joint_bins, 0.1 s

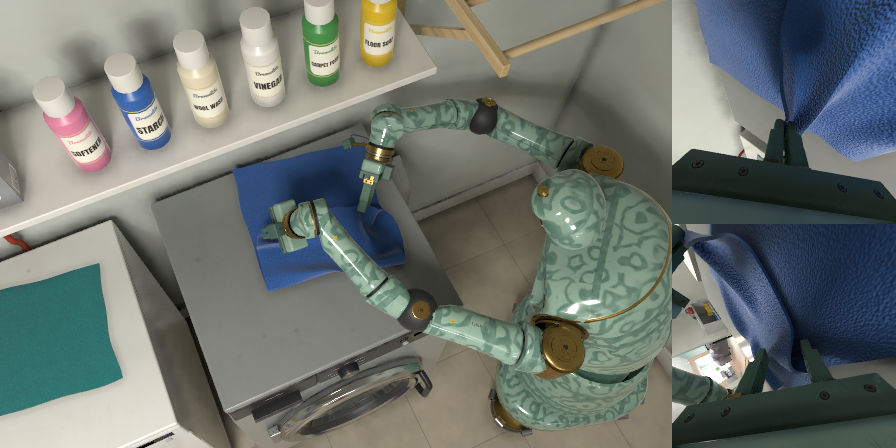R joints 115 16 -64 66 -97 90 22, 693 28 886, -1 75 -66, 0 -66 -75, 46. L joints 128 12 -74 36 92 -87 96, 879 193 915, 63 0 -78, -57 68 -46, 4. Torso joints 47. Camera 458 750 2305, 18 -41 -90, -93 -36 -2

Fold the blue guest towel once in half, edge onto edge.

128 127 128 127 128 128 128 107 128 128 128 128 128 128 128 0 128
